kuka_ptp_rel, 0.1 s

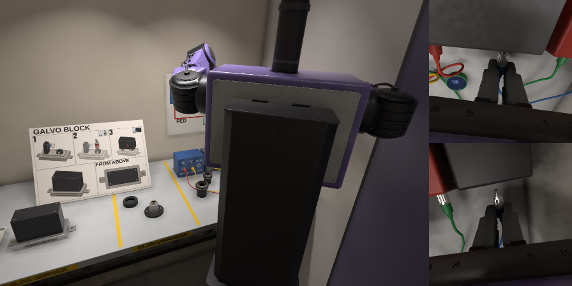R joints 94 -13 27 51 121 45 -3, 617 -3 66, 23 2 -97, 63 -76 14, 12. L joints 108 13 26 93 115 25 84, 510 125 62, 11 -17 -98, 62 -76 20, 12. Torso joints 840. Base. Camera -573 10 627, 89 22 -41, 26 -97 5

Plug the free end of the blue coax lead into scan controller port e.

R: PTP_REL {A1 -1.30, A2 -0.53, A3 0.19, A4 -2.61, A5 0.05, A6 1.30, A7 -1.48}
R: GRIP(0.4)
L: PTP_REL {A1 -0.46, A2 0.63, A3 0.38, A4 -0.74, A5 0.13, A6 0.65, A7 -1.29}
L: GRIP(0.0)
